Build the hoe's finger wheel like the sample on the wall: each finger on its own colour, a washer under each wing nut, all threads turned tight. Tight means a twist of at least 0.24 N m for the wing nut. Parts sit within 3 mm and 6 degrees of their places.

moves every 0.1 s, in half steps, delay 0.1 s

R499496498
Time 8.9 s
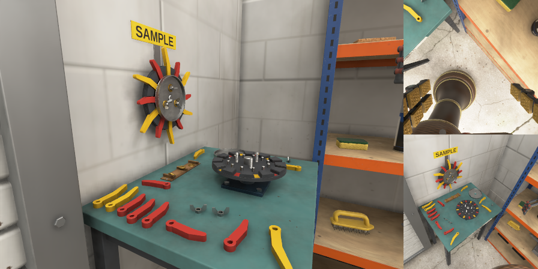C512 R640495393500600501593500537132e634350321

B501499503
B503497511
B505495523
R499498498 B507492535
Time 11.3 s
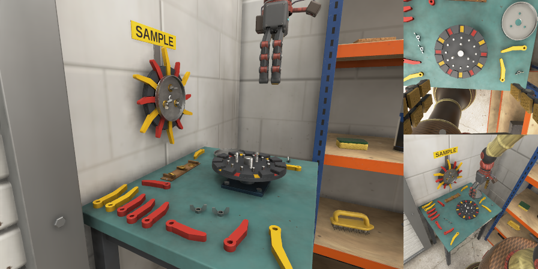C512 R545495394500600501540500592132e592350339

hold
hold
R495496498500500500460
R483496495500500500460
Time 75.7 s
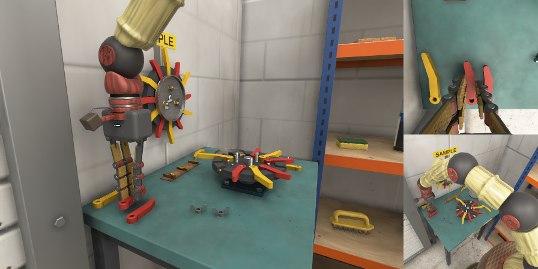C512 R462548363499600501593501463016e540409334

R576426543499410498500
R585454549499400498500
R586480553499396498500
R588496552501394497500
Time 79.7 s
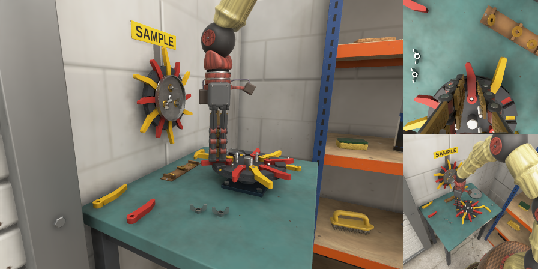C512 R507537390499600501493499600023e563391347

R411486463503456501500
R394492457503446503500
R386498453503442503500
R384502454503442503500
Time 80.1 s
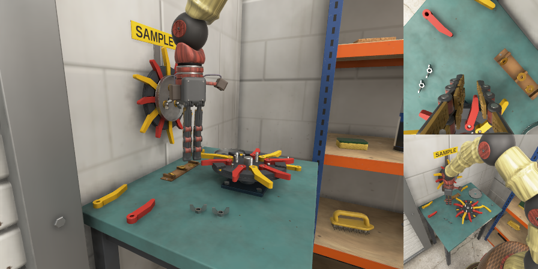C512 R485536382498600502457497590023e553396341

R384516454503442503500
R382536454504440505500
R390554458504444505500
R401562465503450503500
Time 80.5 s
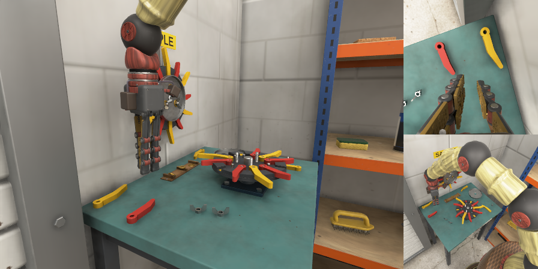C512 R457545371495600503421494561023e539410336

R428550474503462503500
R459530485501478504500
R485510495499490504500
R498500501
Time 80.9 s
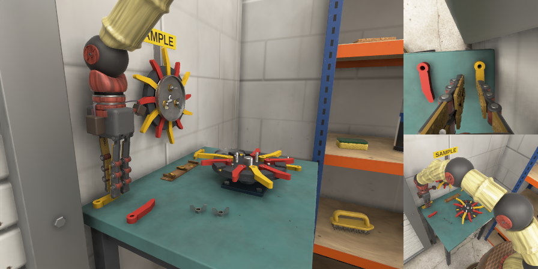C512 R448551367494600504412493548023e533421334

hold
hold
R503498501
hold
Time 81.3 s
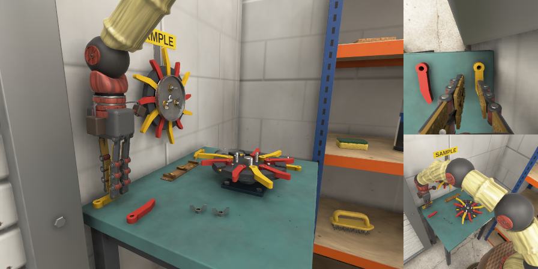C512 R448552368493600503412493548023e533421334

R505496502
hold
R505496502
hold
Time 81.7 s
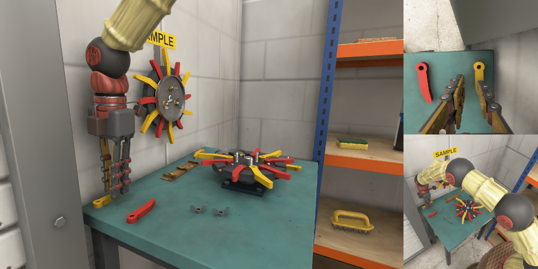C512 R448552368493600503412493548023e533421335

R503496501
hold
R503498501
R503500501
R503506501
R503514501
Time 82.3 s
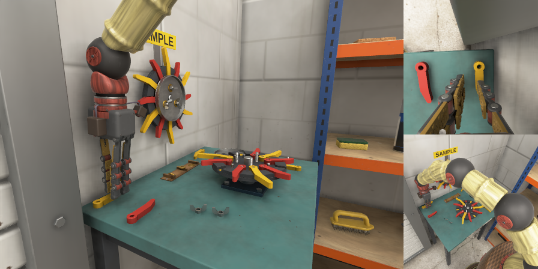C512 R448552368493600503413493548023e533422335

R503516501
R503510501
R503504501
hold
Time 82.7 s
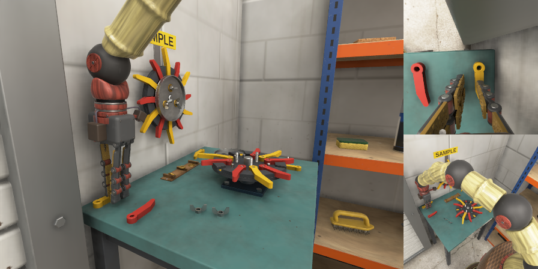C512 R448555368493600504413492548023e532424335

R506504498500500500500
R509504497
R516504492
R526504489
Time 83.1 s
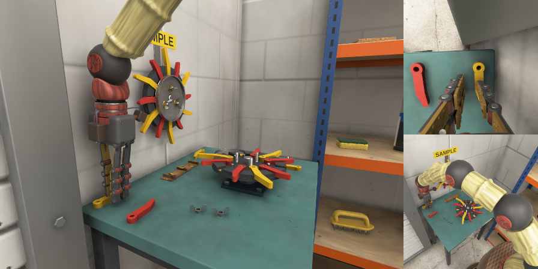C512 R448555368492600504413491548023e532423335

R531504485
R533504484
R528504488
R521504493
